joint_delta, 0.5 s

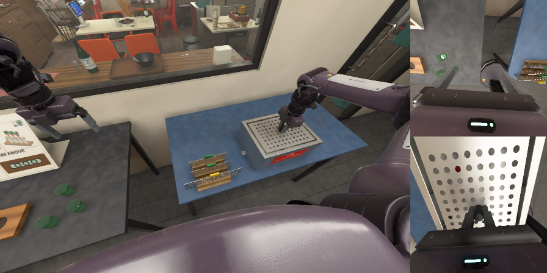R joints 107 67 -129 73 -69 13 5, 478 -524 165, 0 0 -100, -100 -4 0, 19. L joints 141 41 -145 93 -73 35 128, 514 328 362, 0 0 -100, 0 -100 0, 110. Torso joints 778. Base. Camera 129 -20 720, 58 -15 -80, -24 -97 0

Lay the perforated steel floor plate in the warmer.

R415496563476521482492481 L499502500502502498501500 T502 B500500500
